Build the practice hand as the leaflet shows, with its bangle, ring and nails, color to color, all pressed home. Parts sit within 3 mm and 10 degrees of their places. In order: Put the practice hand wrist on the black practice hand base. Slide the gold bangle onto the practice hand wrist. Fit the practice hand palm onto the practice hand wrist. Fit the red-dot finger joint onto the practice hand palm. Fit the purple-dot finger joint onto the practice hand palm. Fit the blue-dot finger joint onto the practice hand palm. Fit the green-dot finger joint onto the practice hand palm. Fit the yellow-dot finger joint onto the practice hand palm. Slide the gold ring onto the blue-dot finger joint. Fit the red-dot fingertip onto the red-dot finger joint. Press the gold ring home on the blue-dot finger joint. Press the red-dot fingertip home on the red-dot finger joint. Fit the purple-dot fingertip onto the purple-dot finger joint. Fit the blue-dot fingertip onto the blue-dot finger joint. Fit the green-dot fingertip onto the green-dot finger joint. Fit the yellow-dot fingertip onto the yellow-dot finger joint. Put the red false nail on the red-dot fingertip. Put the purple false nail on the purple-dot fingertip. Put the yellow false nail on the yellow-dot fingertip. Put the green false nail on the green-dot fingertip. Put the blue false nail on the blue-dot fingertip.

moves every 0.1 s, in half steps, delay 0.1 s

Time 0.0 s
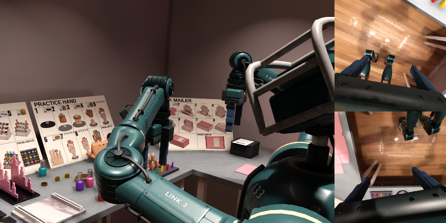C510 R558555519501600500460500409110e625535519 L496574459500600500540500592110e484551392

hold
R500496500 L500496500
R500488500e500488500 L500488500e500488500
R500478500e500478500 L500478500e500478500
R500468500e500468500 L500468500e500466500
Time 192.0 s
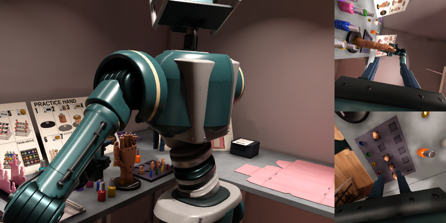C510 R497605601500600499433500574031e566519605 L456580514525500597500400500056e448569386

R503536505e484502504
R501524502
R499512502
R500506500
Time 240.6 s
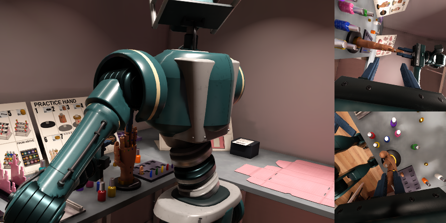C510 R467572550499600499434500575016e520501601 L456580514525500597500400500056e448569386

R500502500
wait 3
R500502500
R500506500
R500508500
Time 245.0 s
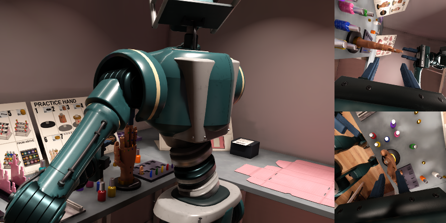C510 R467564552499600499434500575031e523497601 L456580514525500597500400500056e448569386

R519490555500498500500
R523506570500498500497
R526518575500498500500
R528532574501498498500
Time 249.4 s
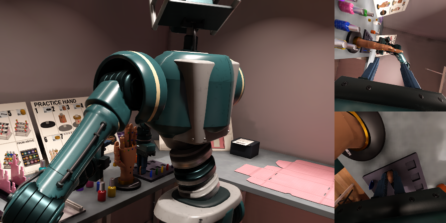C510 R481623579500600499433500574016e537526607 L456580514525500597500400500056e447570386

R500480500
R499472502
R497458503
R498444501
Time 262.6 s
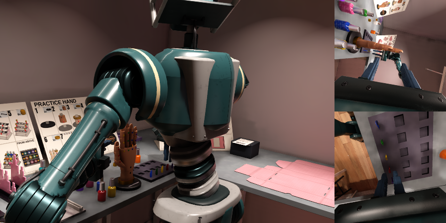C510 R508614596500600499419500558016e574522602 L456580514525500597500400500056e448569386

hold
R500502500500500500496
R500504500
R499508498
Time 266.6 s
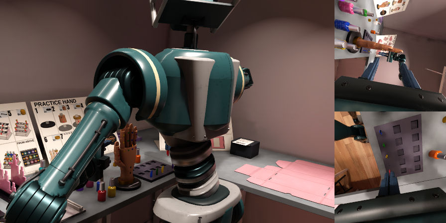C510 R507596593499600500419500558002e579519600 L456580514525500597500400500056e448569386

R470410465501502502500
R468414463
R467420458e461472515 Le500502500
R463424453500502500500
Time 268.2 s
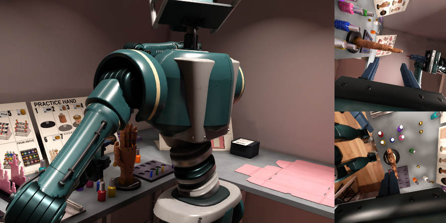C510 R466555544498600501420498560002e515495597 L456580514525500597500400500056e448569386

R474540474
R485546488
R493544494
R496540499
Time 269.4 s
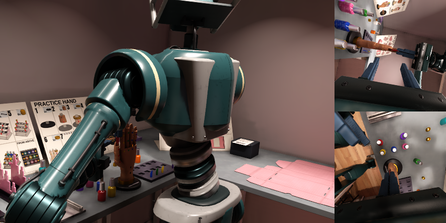C510 R460575539498600501420497560002e507504596 L456580514525500597500400500056e448569386

hold
R502502501
R502504501
R500504500
R498504499
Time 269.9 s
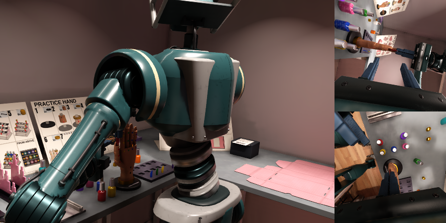C510 R461576539497600501420497560002e507504596 L456580514525500597500400500056e448569386

R498506499
hold
hold
R500500500
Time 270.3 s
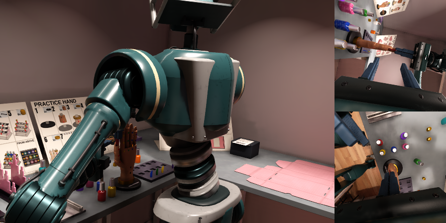C510 R460577539498600501420497560002e507504596 L456580514525500597500400500056e448569386

hold
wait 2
R500502500
hold
R501502498
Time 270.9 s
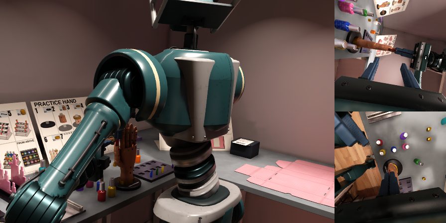C510 R460577539497600501420497560002e507504596 L456580514525500597500400500056e448569386

R500504500
R500506500
hold
hold
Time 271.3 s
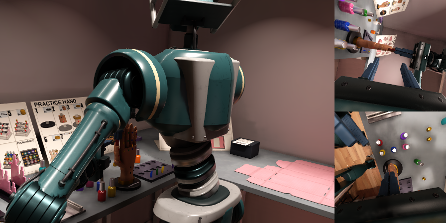C510 R460577539497600501420497560002e507505596 L456580514525500597500400500056e448569386

R499504502
hold
hold
R500502500
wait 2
R502502499
R501504498
hold
R501506498500500500500
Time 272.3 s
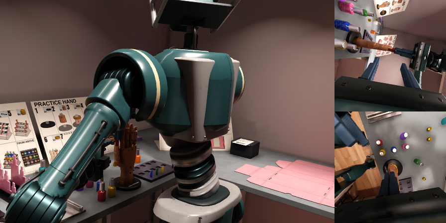C510 R460577539497600501420497560002e506505596 L456580514525500597500400500056e448569386

hold
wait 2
R500506500
R500508500
R500510500
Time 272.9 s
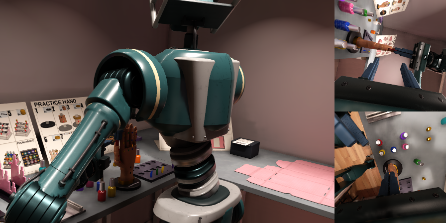C510 R460578539497600502420497560002e506505595 L456580514525500597500400500056e448569386

hold
R501508498
hold
R502506499
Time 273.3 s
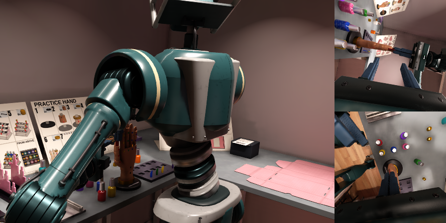C510 R460579539497600502420497560002e506505595 L456580514525500597500400500056e448569386

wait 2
R500506500
R500508500
R500510500
R501512498
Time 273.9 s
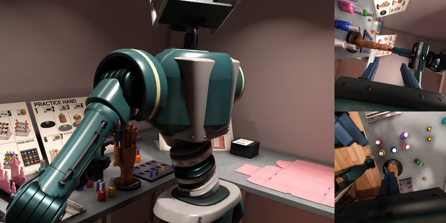C510 R460579539497600502420497560002e506505596 L456580514525500597500400500056e448569386

R500514500
hold
R502516501
hold
R502514501
R501514502
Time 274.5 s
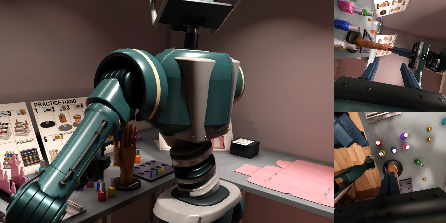C510 R460579539497600502420496560002e506505596 L456580514525500597500400500056e448569386

R501510502
R502508501
R500506500
hold
R500504500
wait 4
R500502500
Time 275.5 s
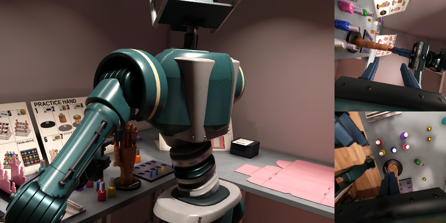C510 R460579539497600502420497560002e506505596 L456580514525500597500400500056e448569386

R501500498
hold
R501498498
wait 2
R501498498500500500514
R499498498500500500512
hold
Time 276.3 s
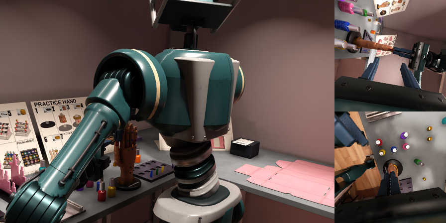C510 R460579539497600502420497560009e506505595 L456580514525500597500400500056e448569386

hold
hold
hold
R502494501
R502484501
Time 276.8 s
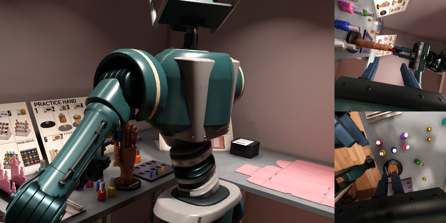C510 R460578539497600502420497560014e506505595 L456580514525500597500400500056e448569386

R500470500e508478500
R499458502e511472499
R501446502e515470500
R505440503e516470502
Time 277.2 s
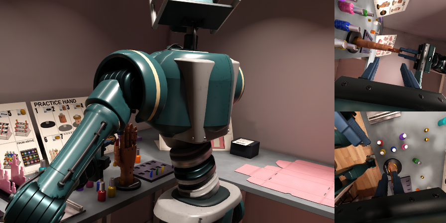C510 R460569539497600502420497560014e508500595 L456580514525500597500400500056e448570386

R512444509e525474507
R519452522498500499500e538480512
R533468540499500498500
R546482553499498498500
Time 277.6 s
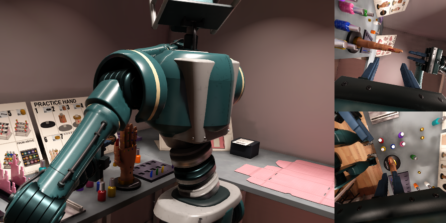C510 R465559543497600501420497560014e517496598 L456580514525500597500400500056e448569386

R557494567499498498500
R559500573499498498500
R557506573
R556514570499498498500
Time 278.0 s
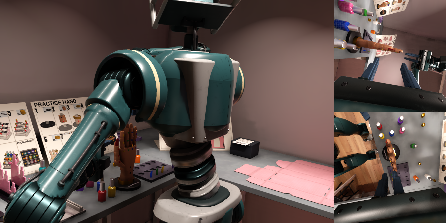C510 R477559558498600500419499559014e537500605 L456580514525500597500400500056e448569386

R556526569e594528510
R557538567501500498500
R557546565
R556552562
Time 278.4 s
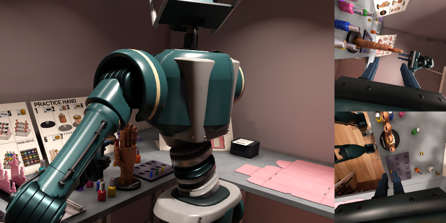C510 R489566573499600499419500558014e557508606 L456580514525500597500400500056e448569386

R554554564
R551554565
R549552565
R548554560
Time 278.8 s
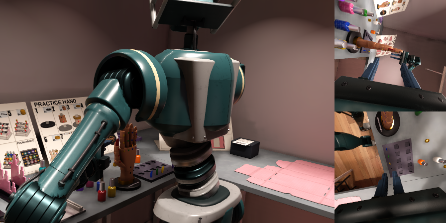C510 R499576585500600499419500558014e571514603 L456580514525500597500400500056e448569386

R544562553
R539568548
R534572542
R531574539
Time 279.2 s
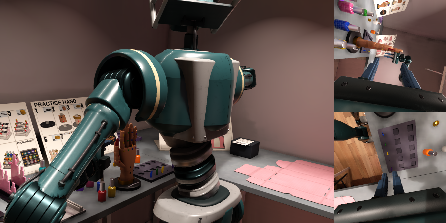C510 R509592597500600499419500558014e583520598 L456580514525500597500400500056e448569386

R523570529
R515566521
R507558512
R504550507
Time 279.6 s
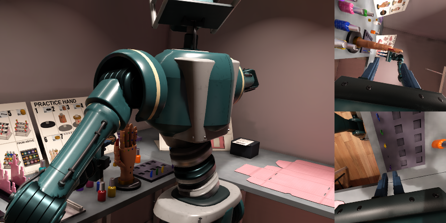C510 R513606602500600499419500558014e582521598 L456580514525500597500400500056e448569386

R503540505
R501532502
R500522500
R498514499
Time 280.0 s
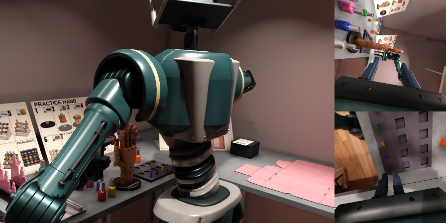C510 R513614602500600499419500558014e580522599 L456580514525500597500400500056e448569386

R499508498
hold
R500500500
hold
R500500500500500500503
R500502500
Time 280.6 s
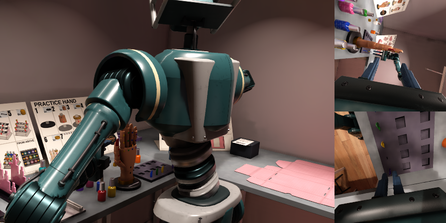C510 R513615602500600499419500558014e579522599 L456580514525500597500400500056e448569386

R498504499e490494506
R498510499500500500495
R498512499
R502516501
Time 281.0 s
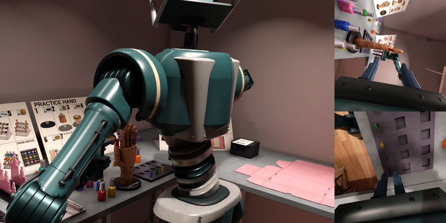C510 R513616602500600499419500558012e578522600 L456580514525500597500400500056e449569386

R501514502
R502510501
R501506498
hold
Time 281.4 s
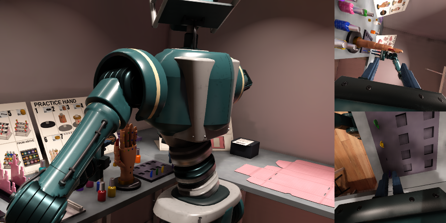C510 R513619602500600499419500558012e577522601 L456580514525500597500400500056e449569386

R500502500
hold
hold
R500500500500500500488
hold
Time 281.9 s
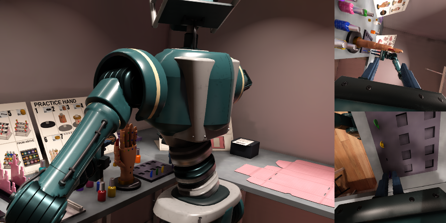C510 R513619602500600499419500558011e577522601 L456580514525500597500400500056e449569386

hold
hold
hold
hold
R500496500
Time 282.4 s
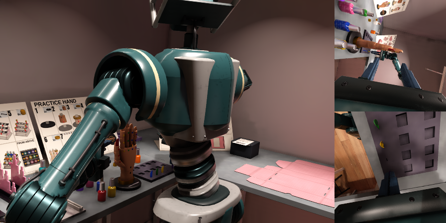C510 R513619602500600499419500558002e577522601 L456580514525500597500400500056e449569386

R498494501
R499490502
R500488500
R500486500
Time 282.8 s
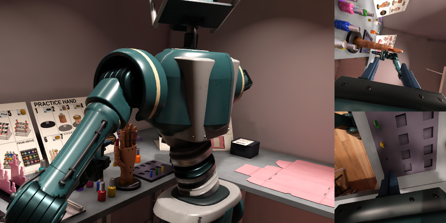C510 R513618602500600499419500558002e577522601 L456580514525500597500400500056e449569386

R500486500
R500490500
R500494500
R500496500
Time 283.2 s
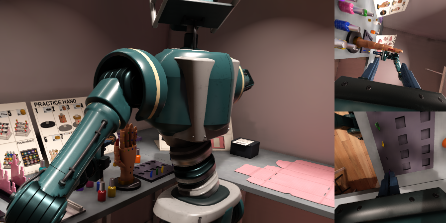C510 R513615602500600499419500558002e579522600 L456580514525500597500400500056e449569386

hold
hold
hold
R502492501
R502482501
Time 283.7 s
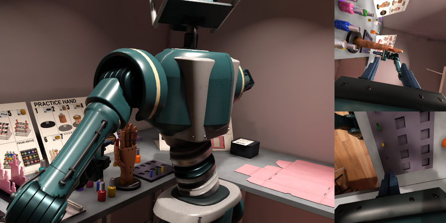C510 R513614602500600499419500558002e579522600 L456580514525500597500400500056e449569386

R501466498
R497452497
R496438493
R489426487
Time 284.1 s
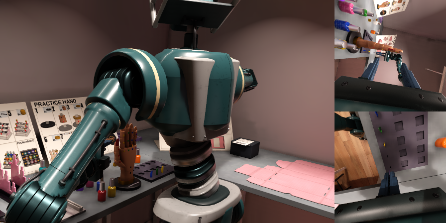C510 R513606602499600500419500558002e582521598 L456580514525500597500400500056e449569386

R481420477
R471420468502502501500
R465422462501502502500
R460422456
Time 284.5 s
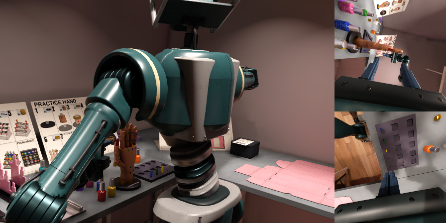C510 R507587595498600501419498559002e583519598 L456580514525500597500400500056e449569386

R457428451499502502500
R454436447e447474521
R451442444e436466524
R449446441502500501500e428464522
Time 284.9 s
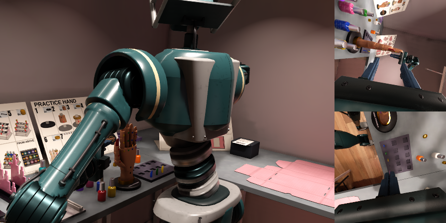C510 R497572584497600501420497560002e572514603 L456580514525500597500400500056e449569386

R448452439e419462518
R444454438
R444456438
R449462441
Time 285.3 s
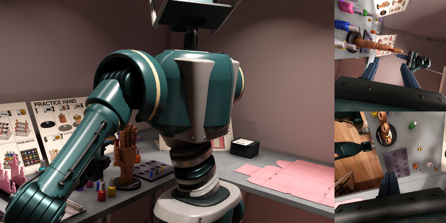C510 R486562571498600502420497560002e553505606 L456580514525500597500400500056e448569386

R454472447
R457484451
R464500464
R474512474e462492494
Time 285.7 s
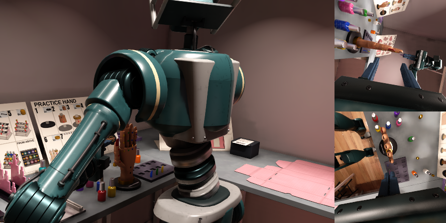C510 R477559561498600502420497560002e538501605 L456580514525500597500400500056e448569386

R487522488e480498497
R495526495
R499526498
R500522500
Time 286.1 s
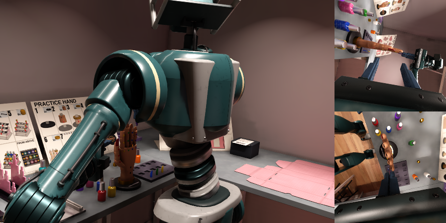C510 R475564559497600502420497560002e535501605 L456580514525500597500400500056e448570386

R498516499
R498510499
hold
hold
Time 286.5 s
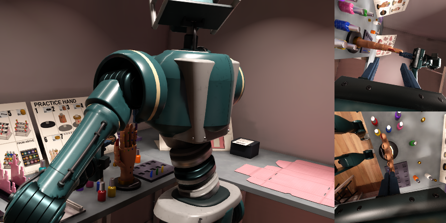C510 R475566559497600502420497560002e534502605 L456580514525500597500400500056e448570386

hold
R500502500
R499504502
R499504504
R498504506
R499504504
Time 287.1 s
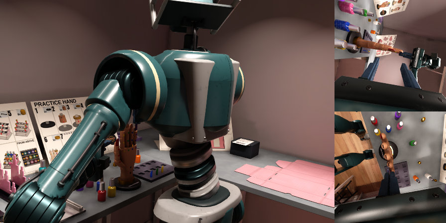C510 R474566559497600502420497560002e534503605 L456580514525500597500400500056e448570386

R499506502
hold
hold
R500500500
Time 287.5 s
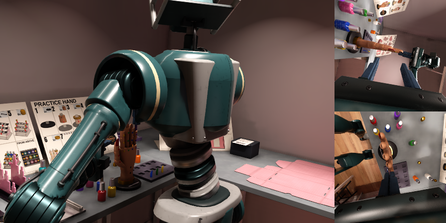C510 R474567560497600502420497560002e534503605 L456580514525500597500400500056e448570386

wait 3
R499502498
hold
R498504499
R500504500
R500504500
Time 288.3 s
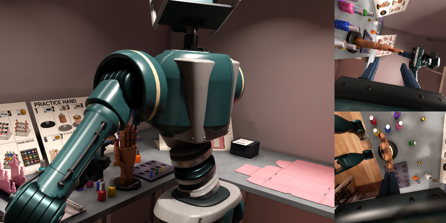C510 R474568559497600502420497560002e534503605 L456580514525500597500400500056e448570386

hold
R500504500
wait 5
R500506500
hold
R500508500
hold
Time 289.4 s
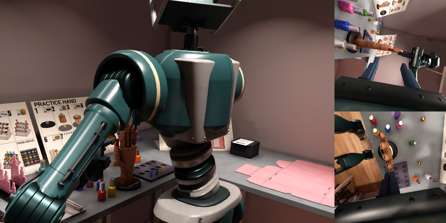C510 R474568560497600502420497560002e534504605 L456580514525500597500400500056e448570386

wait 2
R501506498
R501508498
R500510500
R500510500498500499500
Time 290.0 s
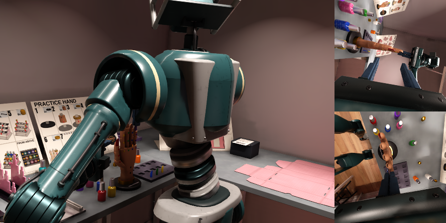C510 R474569559497600502420497560002e534504605 L456580514525500597500400500056e448570386

R500510500
R501510498
hold
R501512498
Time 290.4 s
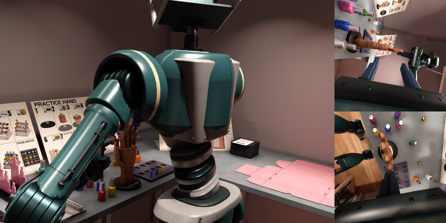C510 R474569559497600502420497560002e534504605 L456580514525500597500400500056e448569386

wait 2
R502510499
hold
R502506501
R502504501
R502502501
hold
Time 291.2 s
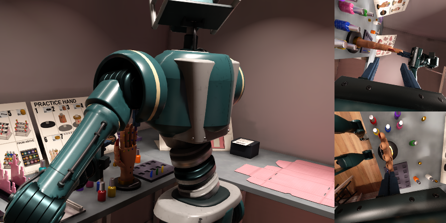C510 R474569559497600501420497560002e534504605 L456580514525500597500400500056e448570386

R502500499
hold
hold
R500500500
hold
R500498500
hold
hold
R500496500
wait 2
R500496500500500500514
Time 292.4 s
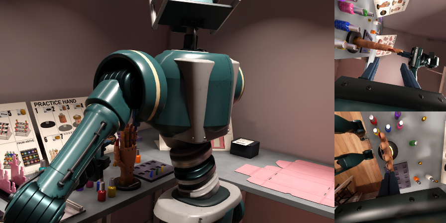C510 R474569559497600501420497560002e534504605 L456580514525500597500400500056e448570386

R500496500500500500512
hold
hold
R500502500
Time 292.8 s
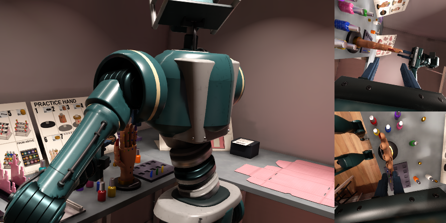C510 R474568559497600501420497560014e534504605 L456580514525500597500400500056e448569386

hold
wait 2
R500494500
R502486501
R507476506
